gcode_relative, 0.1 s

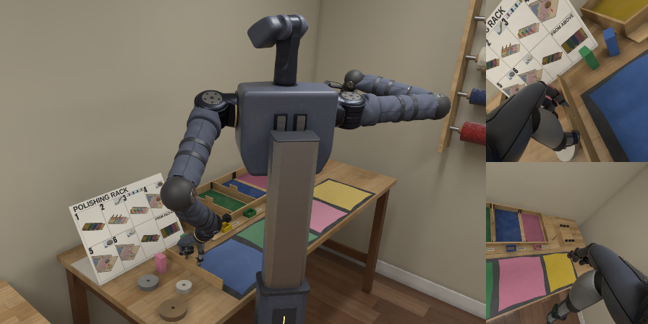R 420 -321 497, 0 0 -100, 100 0 0, 96, tips 15 -12 123, 21 106 124, 4 106 125, -13 107 122, -28 104 102. L 84 286 80, 0 0 -100, -74 -67 0, 28, tips 15 -17 124, 15 -77 125, 6 -43 65, -9 -41 58, -21 -41 52. Base. Camera -1253 326 1009, 91 -14 -38, -14 -99 4

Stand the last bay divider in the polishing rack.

T2 G91 G1 X6.8 Y-4.2 Z15.0 A0.0 B0.0 C0.0 S13.4
T2 M100 (middle) 0.0 -1.0 -0.4
T2 M100 (ring) -0.5 -0.8 -0.9
